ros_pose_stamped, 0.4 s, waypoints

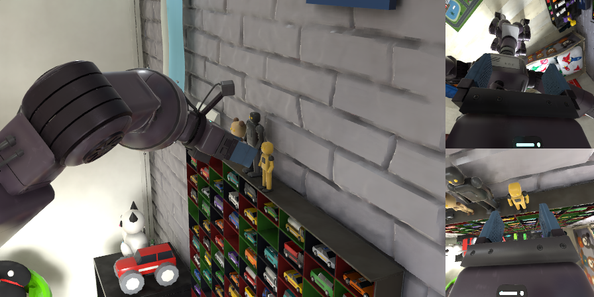R 638 -546 406, 61 -61 -50, -71 -71 0, 66. L 382 -63 569, 0 0 -100, 0 -100 0, 94. Camera -248 -879 732, 87 36 -32, 38 -92 -1
right_pose: {position: {x: 0.6375, y: -0.5458, z: 0.4065}, orientation: {x: 0.799, y: -0.333, z: 0.463, w: 0.191}}
right_gripper: {position: 0.0660}
left_pose: {position: {x: 0.3823, y: -0.0630, z: 0.5688}, orientation: {x: 1.000, y: 0.000, z: 0.000, w: 0.001}}
left_gripper: {position: 0.0940}

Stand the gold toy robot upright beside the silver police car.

right_pose: {position: {x: 0.6833, y: -0.5876, z: 0.3667}, orientation: {x: 0.799, y: -0.333, z: 0.463, w: 0.191}}
left_pose: {position: {x: 0.3832, y: -0.0631, z: 0.5684}, orientation: {x: 1.000, y: 0.000, z: 0.000, w: 0.001}}
